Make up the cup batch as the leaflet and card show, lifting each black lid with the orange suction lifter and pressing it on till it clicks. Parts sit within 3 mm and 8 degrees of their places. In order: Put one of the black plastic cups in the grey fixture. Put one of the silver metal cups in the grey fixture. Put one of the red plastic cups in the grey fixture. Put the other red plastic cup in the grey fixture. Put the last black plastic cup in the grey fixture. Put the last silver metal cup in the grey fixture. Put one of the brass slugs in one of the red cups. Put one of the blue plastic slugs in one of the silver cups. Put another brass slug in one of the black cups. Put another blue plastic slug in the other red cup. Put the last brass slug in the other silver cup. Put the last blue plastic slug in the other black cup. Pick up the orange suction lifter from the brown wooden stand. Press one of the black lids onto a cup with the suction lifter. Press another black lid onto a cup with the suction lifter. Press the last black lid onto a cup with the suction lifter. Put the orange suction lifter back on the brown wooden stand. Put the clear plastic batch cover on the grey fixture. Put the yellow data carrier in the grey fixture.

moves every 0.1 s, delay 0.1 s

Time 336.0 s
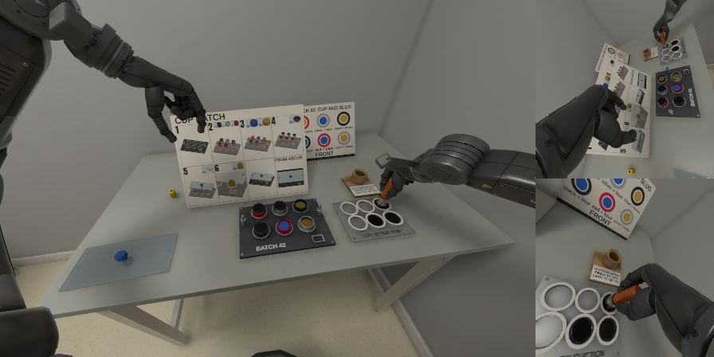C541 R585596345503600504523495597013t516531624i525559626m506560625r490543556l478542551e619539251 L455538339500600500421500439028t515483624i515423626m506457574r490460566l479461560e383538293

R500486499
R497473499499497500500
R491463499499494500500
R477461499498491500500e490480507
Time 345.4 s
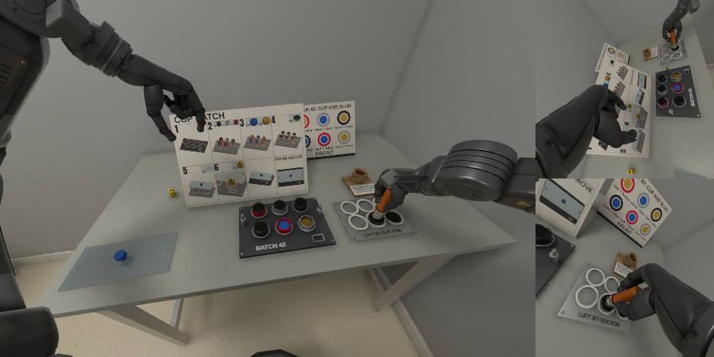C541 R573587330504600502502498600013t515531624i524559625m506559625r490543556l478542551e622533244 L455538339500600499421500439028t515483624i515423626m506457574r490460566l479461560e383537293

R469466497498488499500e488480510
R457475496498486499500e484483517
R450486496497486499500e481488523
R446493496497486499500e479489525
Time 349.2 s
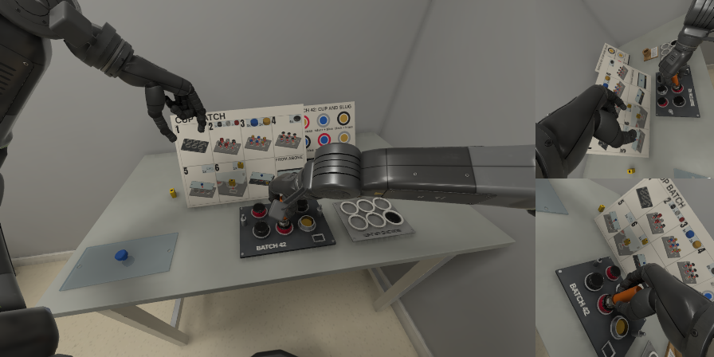C541 R506589325503600506440497580013t515531624i524558625m507560626r490543556l478542551e593529274 L455538339500600499421500439028t515483624i515423626m506457574r490460566l479461560e384537294

R501487498
R501488498
R500492498
hold
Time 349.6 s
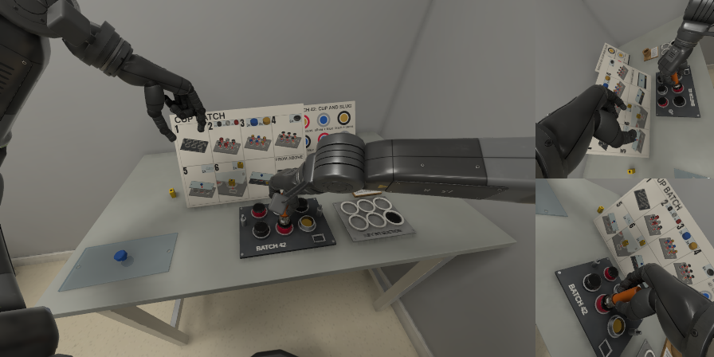C541 R506585325503600506440497580013t515531624i524558625m507560626r490543556l478542551e593528273 L455538338500600500421500439028t515483624i515423626m506457574r490460566l479461560e384537293

Rt503523491i497488495m499488494
hold
hold
hold
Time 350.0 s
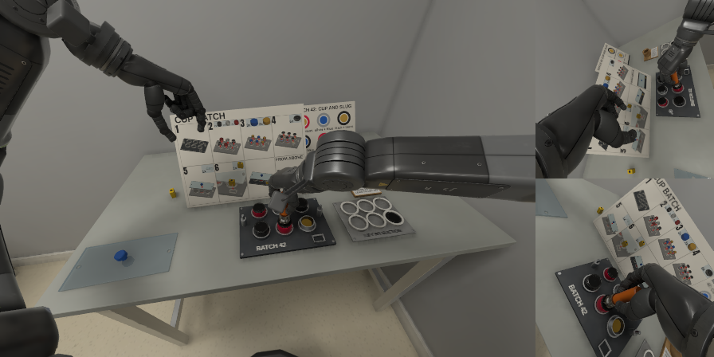C541 R506585325503600506440497580013t516531624i524559625m506559626r490543556l478542551e593528273 L455538339500600500421500439028t515483624i515423626m506457574r490460566l479461560e384537293

R501503499
R500507499501500501500
R500510499
R501509498501501501500
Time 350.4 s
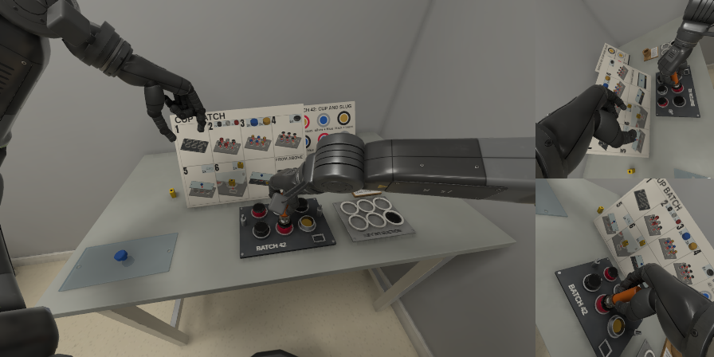C541 R506587325502600506440496580013t516531624i524559625m506559625r490543556l478542551e593529274 L455538339500600500421500439028t515483624i515423626m506457574r490460566l479461560e384537293

R505506495506501504500
R508503491512500509500
R510503487515500512500e529520485
R510505487516500512500
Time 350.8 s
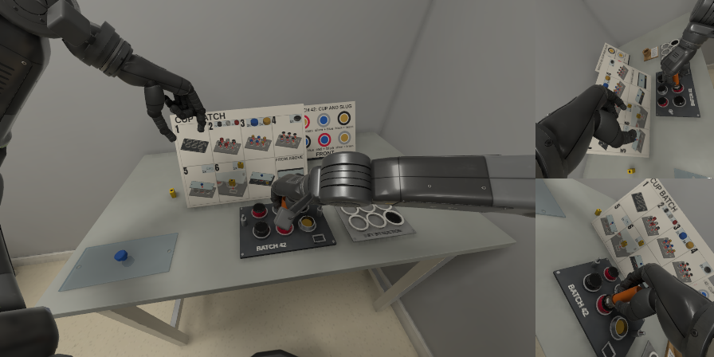C541 R508589324495598517441483579013t516531624i524559625m506560625r490543556l478542551e601534270 L455538339501600500421500439028t515483624i515423626m506457574r490460566l479461560e384537293

R509506488516500512500
R507506489514500512500
R505501492509500508500t502521493
R503494496
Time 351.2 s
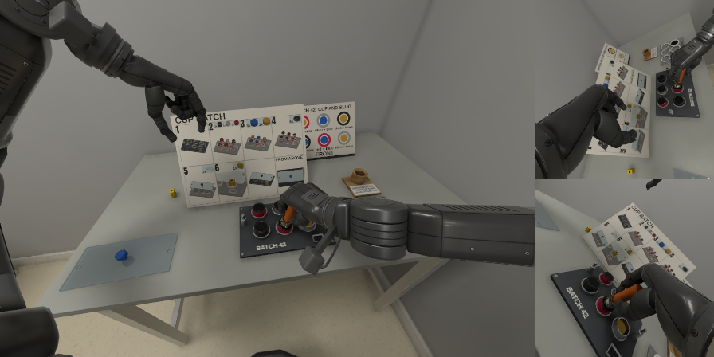C541 R510589320479590537446458573013t516532624i524560625m506560625r490543556l478542551e610547265 L455538339500600500421500439028t515483624i515423626m506457574r490460566l479461560e384537294

R502488499500501500500
R503483500499502499500
R512481500497505499500
R524479502496507499500
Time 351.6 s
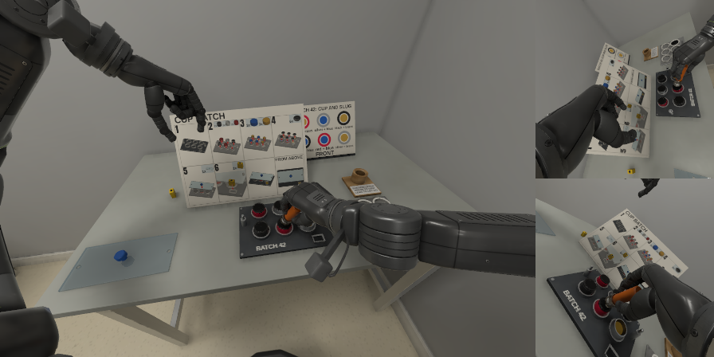C541 R511585320480590538447457574013t516531624i524559625m506559625r490543556l478542551e611542263 L455538339500600499421500439028t515483624i515423626m506457574r490460566l479461560e384537293

R538482505494510498500
R548488508493512498500
R552494508493513498500e516486473
R553497508493513498500
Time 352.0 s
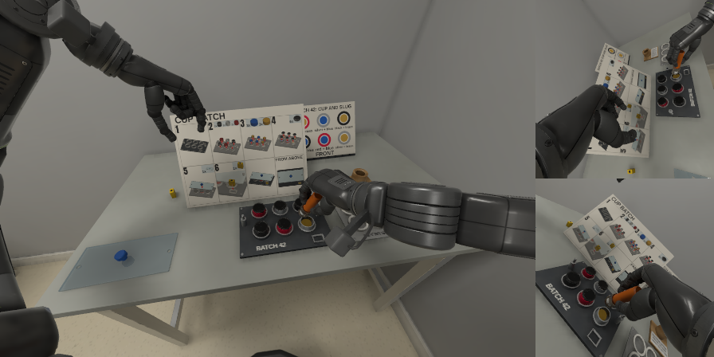C541 R527579322487594532458465584013t516531624i524559625m506559625r490543556l478542551e617536253 L455538339500600500421500439028t515483624i515423626m506457574r490460566l479461560e383537293

R553498508492513497500t501523492i498488496
R553498508492512497500
R553498509492512497500
R554498509493513498500
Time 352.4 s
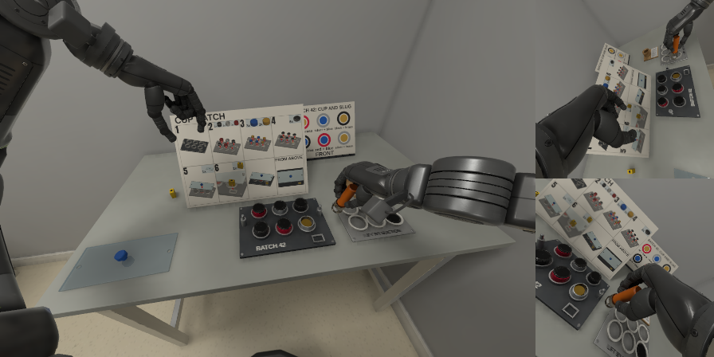C541 R549579326495597524473476593013t516531624i524559625m506559625r490543556l478542551e622534243 L455538339500600500421500439028t515483624i515423626m506457574r490460566l479461560e383537293

R553499508493513498500
R553500508492513497500e504497488
R552501509492513497500e503496491
R549503508493512497500e502498494
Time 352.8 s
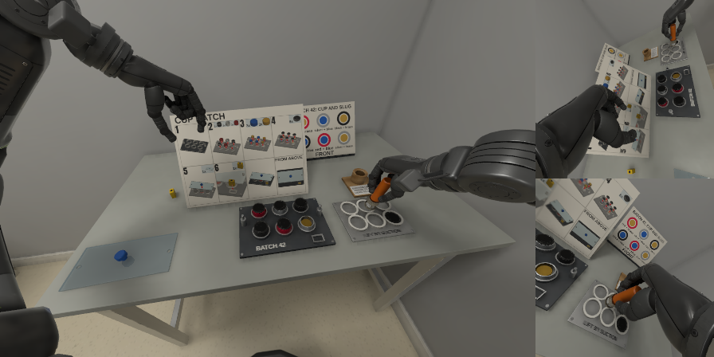C541 R570579329501599513489487599013t516531624i524559625m506559625r490543556l478542551e624533238 L455538339500600500421500439028t515483624i515423626m506457574r490460566l479461560e383537293

R542507507494510498500
R533510505495509498500
R520513502497506498500
R509512501498504499500
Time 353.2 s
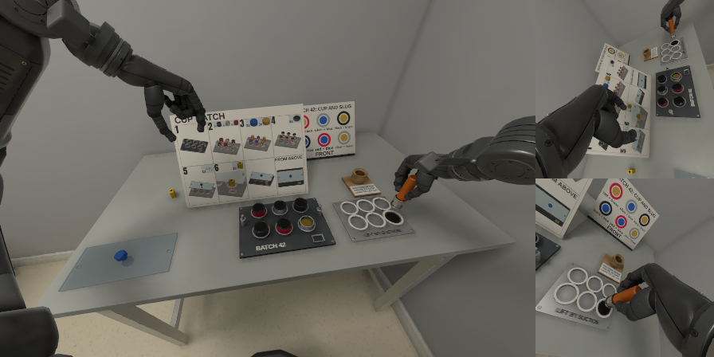C541 R586583331505600504503495600013t516531624i524559625m506559625r490543556l478542551e625534237 L455538339500600500421500439028t515483624i515423626m506457574r490460566l479461560e383537293

R503508500
R500503499
hold
R500500499
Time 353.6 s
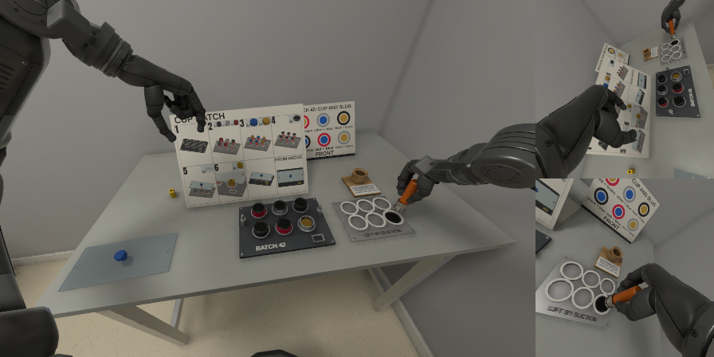C541 R587586331505600503506497600013t516531624i524559625m506559625r490543556l478542551e625535238 L455538339500600500421500439028t515483624i515423626m506457574r490460566l479461560e383537293

hold
hold
hold
R499504498501500500500
R499509498502500500500
